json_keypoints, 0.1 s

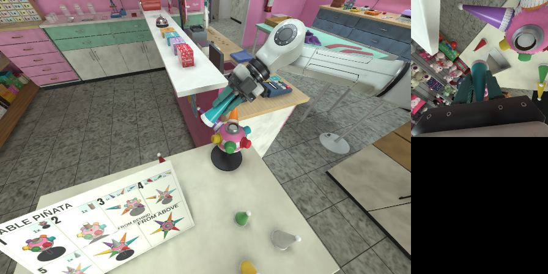R 816 8 1118, 2 71 -70, -50 -60 -62, 31. Base. Head -20 52. Camera 513 169 1399, 58 -21 -79, -34 -94 0
{"arm": {"points": [814.4, -77.5, 1202.1, 829.1, 23.1, 1133.5, 803.9, -7.6, 1101.9]}, "base": [0.0, 0.0, 0.000], "head": [-0.348, 0.906]}

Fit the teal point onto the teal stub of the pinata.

{"arm": {"points": [813.8, -141.0, 1186.8, 820.3, -41.6, 1119.2, 810.5, -52.3, 1105.5]}, "base": [-0.1, 0.0, 0.000], "head": [-0.347, 0.904]}
